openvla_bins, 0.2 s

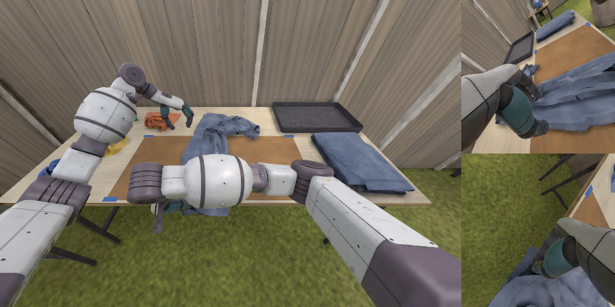R -173 200 581, 53 33 78, -84 31 44, 0, tips 19 48 154, 26 63 155, 5 61 155. L -240 -136 729, 4 69 72, -96 24 -17, 51, tips 22 -22 153, 30 -94 154, 6 -93 154. Base. Head 0 45. Camera 1390, 0 -71 -71

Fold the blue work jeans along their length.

128 128 128 128 128 128 0 128 128 128 128 128 128 128 128 128 159 134 134 126 134 139 110 128 128 128 128 128 128 128 128 128 128 128 128 128 128
